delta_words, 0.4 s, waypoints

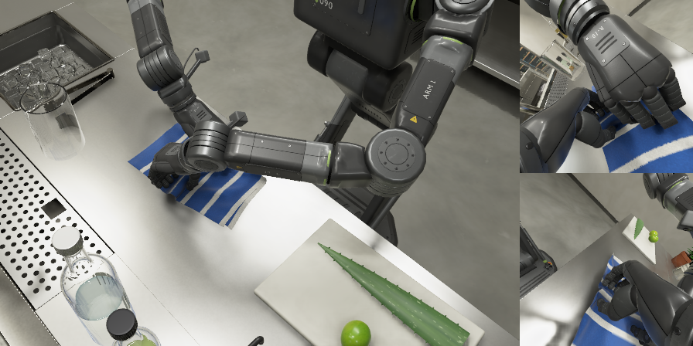R -97 847 741, 1 100 0, 80 -1 -59, 28, tips 15 29 123, 21 71 124, 4 72 125, -13 68 122, -28 70 110. L -159 847 664, -1 100 1, 80 2 -60, 29, tips 15 -28 123, 21 -72 125, 4 -72 125, -12 -69 122, -28 -71 109. Camera 862, 0 78 63, 100 0 0

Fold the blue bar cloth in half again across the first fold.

R left 1 up 9 away 1 tipaway 0 open 25t500484502i500508501m500507501r500512500l501511500 L right 1 up 7 near 1 tipaway 0 open 24t500515501i500493500m500492500r500489500l500490500
